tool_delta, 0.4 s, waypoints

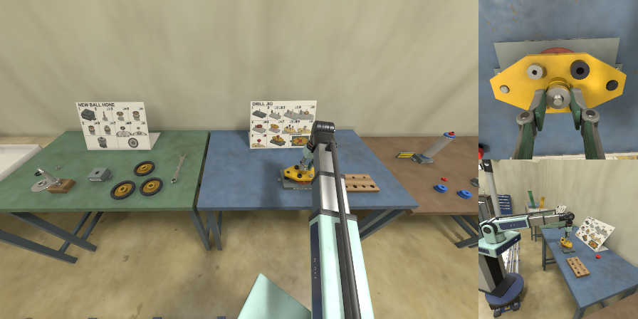R 339 605 546, 0 100 0, -100 0 -1, 30. Base. Camera 716, 0 71 70, 100 0 0

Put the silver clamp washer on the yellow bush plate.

R500499506500500500491 B500500500
